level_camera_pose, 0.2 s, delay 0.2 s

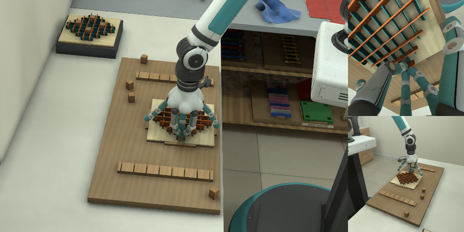R 97 1004 1188, -2 100 -4, -5 -4 -100, 2, tips 0 -8 146, 100 -32 139, 7 7 147, -6 7 147, -101 -33 139. Camera 1068, 5 63 78, 100 -7 0
R524751547498600496495496400002t500500500i500500500m500500500r500500500l500500500

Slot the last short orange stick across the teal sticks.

R524751547498600496495496400004t500499500m500501500r500501500l499500500
